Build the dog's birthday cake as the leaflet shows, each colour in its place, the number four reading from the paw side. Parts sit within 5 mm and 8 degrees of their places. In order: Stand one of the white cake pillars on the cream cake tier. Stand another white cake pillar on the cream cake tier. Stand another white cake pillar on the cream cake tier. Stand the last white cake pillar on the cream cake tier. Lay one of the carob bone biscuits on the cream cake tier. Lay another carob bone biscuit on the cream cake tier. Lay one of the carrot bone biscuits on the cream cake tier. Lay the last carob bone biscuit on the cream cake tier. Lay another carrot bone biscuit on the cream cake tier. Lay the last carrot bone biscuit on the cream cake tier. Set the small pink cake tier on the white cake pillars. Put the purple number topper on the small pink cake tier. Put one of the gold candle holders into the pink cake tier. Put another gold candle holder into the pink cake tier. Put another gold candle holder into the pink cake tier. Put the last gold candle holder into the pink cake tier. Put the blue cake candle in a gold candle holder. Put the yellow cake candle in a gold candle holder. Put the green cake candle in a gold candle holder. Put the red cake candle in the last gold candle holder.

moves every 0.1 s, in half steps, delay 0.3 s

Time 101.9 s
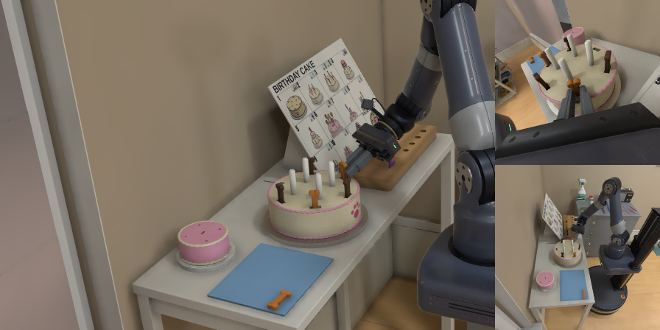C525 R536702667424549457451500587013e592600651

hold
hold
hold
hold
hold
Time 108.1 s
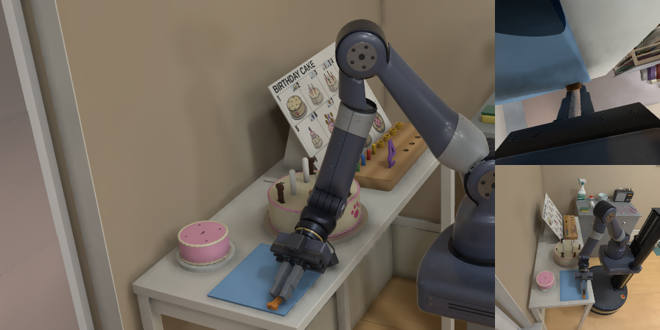C525 R493720574450545426583500444012e544612615

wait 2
R501478503504498502500
R497456510510496503500
R486444531521492508500
R472442555532486512500
R466448572542478515500
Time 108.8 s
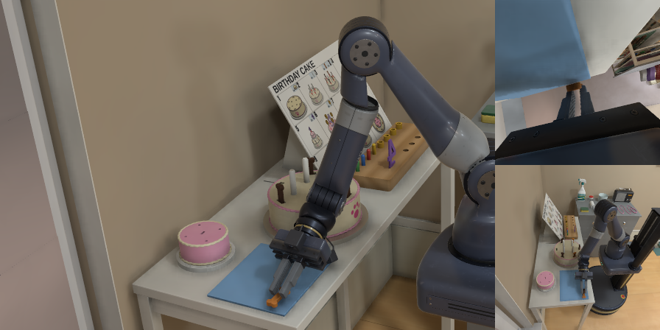C525 R492717575450546427583502445012e545611615

R464456585548474515500
R468466589548472515500
R474472592549470514500
R483476592548468511500
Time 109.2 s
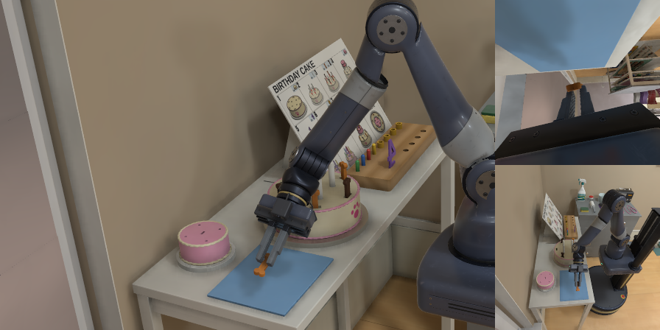C525 R486706587454560435588523459012e559601617

R487478592546466510500
R492480590546464507500
R498484589545462505500
R505484592546460503500
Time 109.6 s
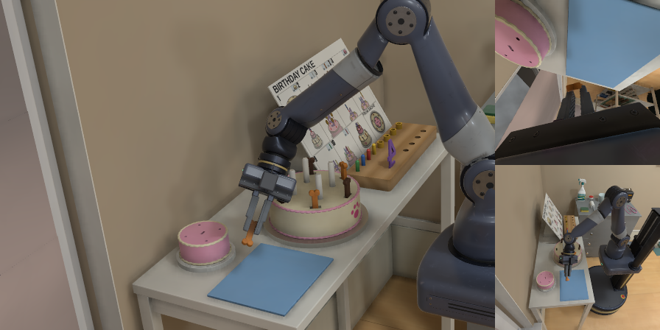C525 R481700608461578450591541493012e565598620

R513486594545460500500
R519486595541458498500
R525488596540456496500
R534492596539456493500
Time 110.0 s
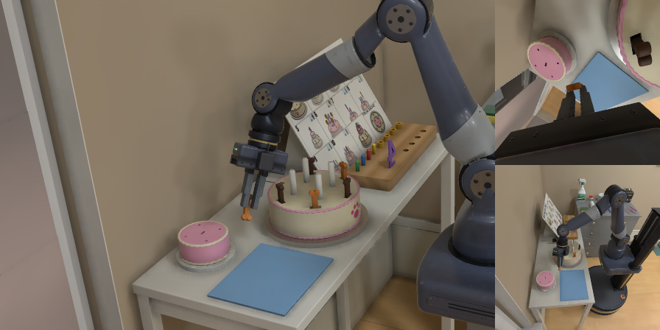C525 R481696628470590469586539532012e566598622

R544492599539454490500
R552496596535458489500
R556500589529462488500
R546506564521472490500
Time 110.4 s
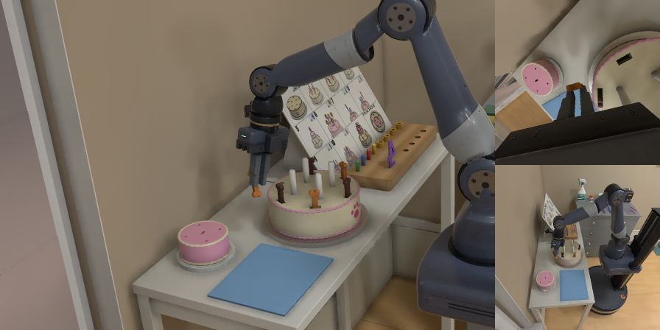C525 R487693649480598490571521567012e567598625

R534512540513482493500
R519514516506492496500
R507512504
R503508499501500498500
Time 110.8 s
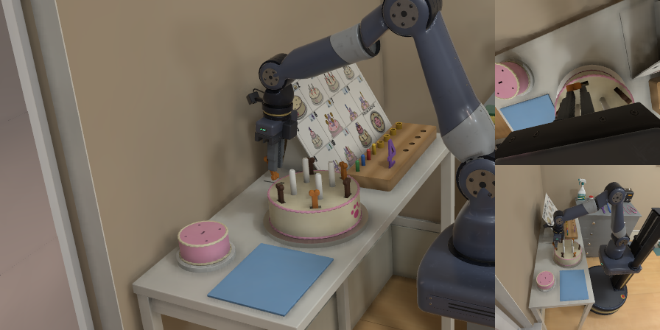C525 R497694666488599505553502585012e570597627

hold
hold
hold
hold
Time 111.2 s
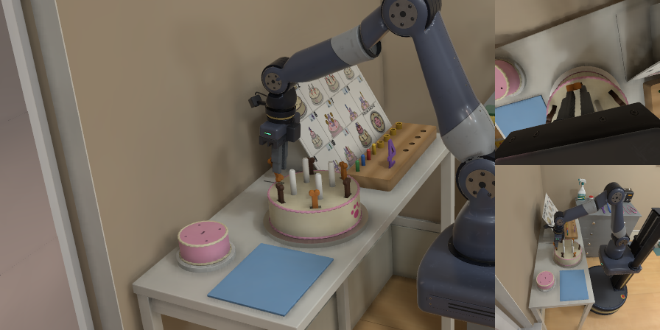C525 R498696667490599506551500586012e570598628

hold
R503500499
hold
R501498498
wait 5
